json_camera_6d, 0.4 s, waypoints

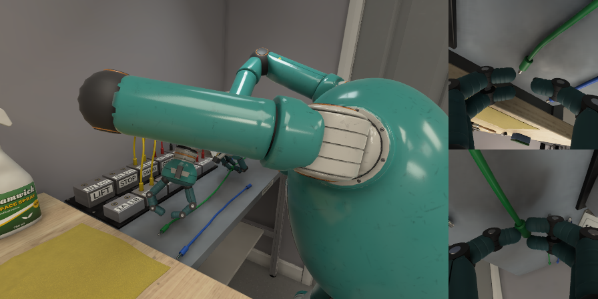R 35 70 930, 9 65 75, -74 -47 49, 4, tips 0 -11 129, 12 10 131, -12 11 130. L -146 170 635, -27 95 -13, 96 28 5, 16, tips 0 17 129, 12 -16 131, -12 -16 130. Base. Camera 1262, 3 -94 -33
{"right": {"position": [0.035, 0.070, 0.930], "rotation": [-0.671, 0.597, -0.440, -0.736, -0.466, 0.491], "gripper": 0.004, "thumb": [0.000, -0.011, 0.129], "index": [0.012, 0.010, 0.131], "middle": [-0.012, 0.011, 0.130]}, "left": {"position": [-0.146, 0.170, 0.635], "rotation": [-0.089, 0.114, 0.989, 0.959, 0.279, 0.054], "gripper": 0.016, "thumb": [0.000, 0.017, 0.129], "index": [0.012, -0.016, 0.131], "middle": [-0.012, -0.016, 0.130]}, "base": [0.000, 0.000, 0.000]}

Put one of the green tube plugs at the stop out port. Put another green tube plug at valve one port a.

{"right": {"position": [0.035, 0.069, 0.930], "rotation": [-0.671, 0.597, -0.440, -0.736, -0.466, 0.491], "gripper": 0.000, "thumb": [0.000, 0.001, 0.121], "index": [0.012, -0.002, 0.124], "middle": [-0.012, 0.004, 0.127]}, "left": {"position": [-0.151, 0.204, 0.635], "rotation": [-0.109, 0.116, 0.987, 0.960, 0.272, 0.074], "gripper": 0.016, "thumb": [0.000, 0.018, 0.129], "index": [0.012, -0.017, 0.131], "middle": [-0.012, -0.016, 0.131]}, "base": [0.000, 0.000, 0.000]}
